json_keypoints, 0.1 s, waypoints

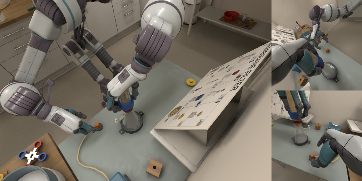R 481 -540 931, 10 41 -90, 97 -24 0, 43, tips 21 15 153, 21 101 155, 9 54 93. L 615 -418 1039, 1 -1 -100, 50 87 -1, 50, tips 20 -21 153, 30 -91 154, 5 -92 153. Camera 848 -641 1525, -37 47 -80, 86 51 -9
{"right": {"points": [468.8, -590.0, 1039.6, 450.9, -532.6, 931.1, 511.8, -547.9, 931.1], "thumb": [21.1, 14.7, 153.2], "index": [21.3, 101.4, 154.7], "middle": [8.7, 54.5, 92.6]}, "left": {"points": [614.0, -417.2, 1158.9, 632.1, -387.9, 1038.7, 597.3, -448.8, 1039.1], "thumb": [20.3, -21.0, 152.7], "index": [30.2, -90.7, 153.8], "middle": [5.1, -92.4, 153.5]}}

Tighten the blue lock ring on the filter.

{"right": {"points": [470.5, -591.3, 1037.6, 452.5, -533.9, 929.1, 513.8, -549.5, 929.1], "thumb": [21.1, 14.8, 153.2], "index": [21.4, 101.2, 154.7], "middle": [8.7, 54.7, 92.1]}, "left": {"points": [616.2, -420.2, 1143.0, 629.8, -395.7, 1022.9, 601.9, -444.5, 1023.0], "thumb": [23.3, -50.2, 146.8], "index": [29.5, -74.2, 150.6], "middle": [6.7, -82.7, 152.0]}}
